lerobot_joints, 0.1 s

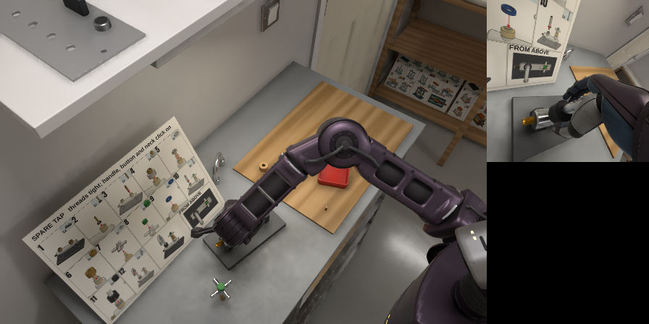R joints 115 -5 -129 86 -86 81 -43, 516 24 94, 0 0 -100, 59 -81 0, 41, tips 12 12 104, 20 67 106, 5 66 105, -8 33 55, -18 33 50. Torso joints 692. Base. Camera 193 365 965, 39 -47 -79, -78 -63 -1
{"j1.pos": 115.1, "j2.pos": -5.3, "j3.pos": -128.5, "j4.pos": 85.9, "j5.pos": -85.6, "j6.pos": 80.5, "j7.pos": -42.9, "grip.pos": 51, "thumb_x.pos": 12.3, "thumb_y.pos": 12.3, "thumb_z.pos": 104.4, "index_x.pos": 19.9, "index_y.pos": 66.5, "index_z.pos": 105.5, "middle_x.pos": 5.2, "middle_y.pos": 66.2, "middle_z.pos": 105.5, "ring_x.pos": -7.9, "ring_y.pos": 33.5, "ring_z.pos": 55.2, "little_x.pos": -17.6, "little_y.pos": 32.8, "little_z.pos": 49.6, "t1.pos": 692.0, "forward.pos": 0.0, "left.pos": 0.0, "turn_left.pos": 0.0}

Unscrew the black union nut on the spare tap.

{"j1.pos": 116.8, "j2.pos": -10.8, "j3.pos": -134.1, "j4.pos": 78.6, "j5.pos": -73.6, "j6.pos": 81.0, "j7.pos": -39.5, "grip.pos": 51, "thumb_x.pos": 12.1, "thumb_y.pos": 12.1, "thumb_z.pos": 104.4, "index_x.pos": 19.8, "index_y.pos": 66.8, "index_z.pos": 105.5, "middle_x.pos": 5.2, "middle_y.pos": 66.1, "middle_z.pos": 105.5, "ring_x.pos": -7.9, "ring_y.pos": 33.5, "ring_z.pos": 55.3, "little_x.pos": -17.7, "little_y.pos": 32.7, "little_z.pos": 50.1, "t1.pos": 691.5, "forward.pos": 0.1, "left.pos": 0.0, "turn_left.pos": 0.0}
